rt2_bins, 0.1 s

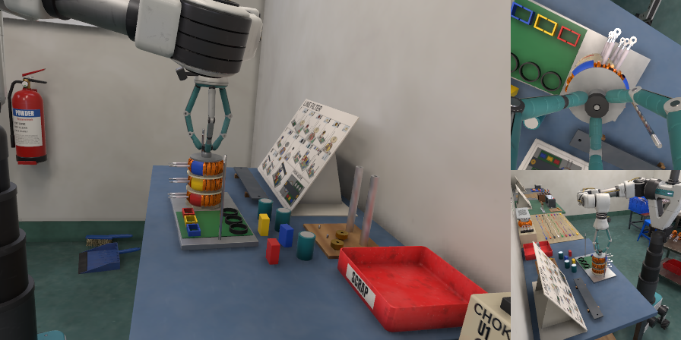R 471 -117 165, 0 0 -100, 31 95 0, 24, tips 0 -17 199, 17 10 200, -17 10 200. Base. Camera 97 -971 373, 50 82 -27, 86 -50 9

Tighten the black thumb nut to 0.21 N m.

0 128 128 128 127 127 164 216 128 127 128 130 129 128 127 128 128 128 128 128
